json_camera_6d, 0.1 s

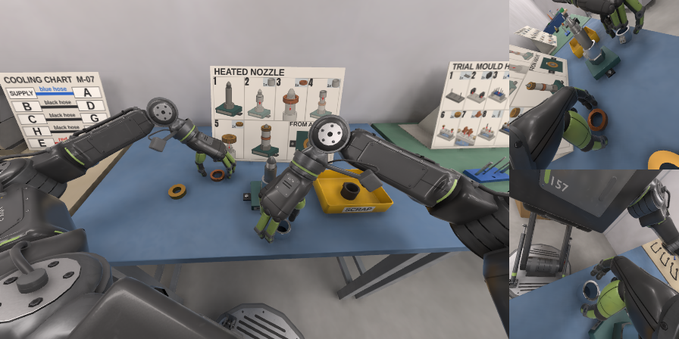R 59 130 390, 0 73 68, -80 41 -44, 60, tips 15 10 124, 24 84 126, 6 84 125, -10 40 66, -21 39 60. L -121 12 538, 0 73 68, -100 0 0, 63, tips 15 -8 124, 24 -86 126, 6 -86 126, -10 -41 65, -21 -39 60. Base. Head 22 43. Camera 1254, 0 -73 -68
{"right": {"position": [0.059, 0.130, 0.390], "rotation": [0.604, 0.541, -0.585, -0.797, 0.410, -0.444], "gripper": 0.060, "thumb": [0.015, 0.010, 0.124], "index": [0.024, 0.084, 0.126], "middle": [0.006, 0.084, 0.125], "ring": [-0.010, 0.040, 0.066], "little": [-0.021, 0.039, 0.060]}, "left": {"position": [-0.121, 0.012, 0.538], "rotation": [0.002, 0.683, -0.730, -1.000, 0.000, -0.002], "gripper": 0.063, "thumb": [0.015, -0.008, 0.124], "index": [0.024, -0.086, 0.126], "middle": [0.006, -0.086, 0.126], "ring": [-0.010, -0.041, 0.065], "little": [-0.021, -0.039, 0.060]}, "base": [0.000, 0.000, 0.000], "head": [0.382, 0.752]}

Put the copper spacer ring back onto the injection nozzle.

{"right": {"position": [0.060, 0.132, 0.392], "rotation": [0.603, 0.543, -0.584, -0.798, 0.408, -0.444], "gripper": 0.060, "thumb": [0.015, 0.010, 0.124], "index": [0.024, 0.085, 0.126], "middle": [0.006, 0.084, 0.125], "ring": [-0.010, 0.040, 0.065], "little": [-0.021, 0.039, 0.060]}, "left": {"position": [-0.120, 0.013, 0.540], "rotation": [0.002, 0.685, -0.729, -1.000, 0.001, -0.002], "gripper": 0.063, "thumb": [0.015, -0.008, 0.124], "index": [0.024, -0.086, 0.126], "middle": [0.006, -0.086, 0.126], "ring": [-0.010, -0.041, 0.065], "little": [-0.021, -0.039, 0.059]}, "base": [0.000, 0.000, 0.000], "head": [0.381, 0.752]}
